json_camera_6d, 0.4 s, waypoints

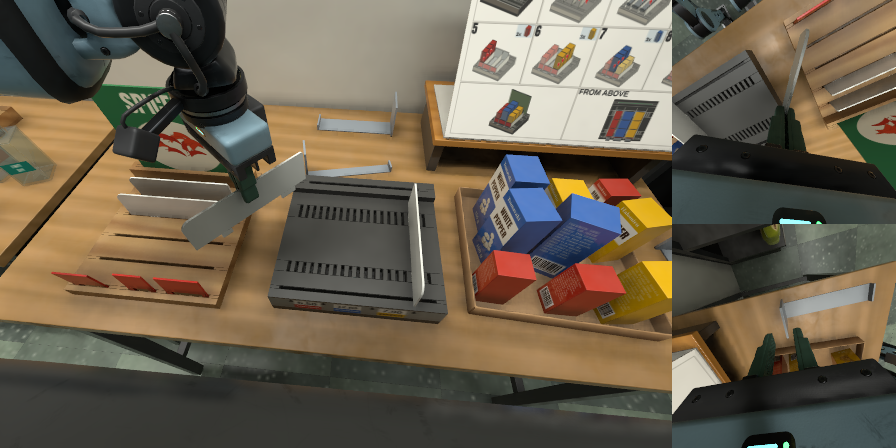R 607 -31 415, 0 58 81, -10 81 -58, 26. L -120 -45 383, 0 58 81, -69 -59 42, 2. Base. Camera 1272, 0 -58 -81
{"right": {"position": [0.607, -0.031, 0.415], "rotation": [0.995, 0.078, -0.060, -0.098, 0.809, -0.580], "gripper": 0.026}, "left": {"position": [-0.120, -0.045, 0.383], "rotation": [-0.720, 0.563, -0.406, -0.694, -0.587, 0.417], "gripper": 0.002}, "base": [0.000, 0.000, 0.000]}

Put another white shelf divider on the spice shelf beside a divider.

{"right": {"position": [0.607, -0.031, 0.414], "rotation": [0.995, 0.078, -0.059, -0.098, 0.809, -0.579], "gripper": 0.026}, "left": {"position": [-0.021, -0.039, 0.379], "rotation": [-0.307, 0.773, -0.555, -0.952, -0.249, 0.180], "gripper": 0.000}, "base": [0.000, 0.000, 0.000]}
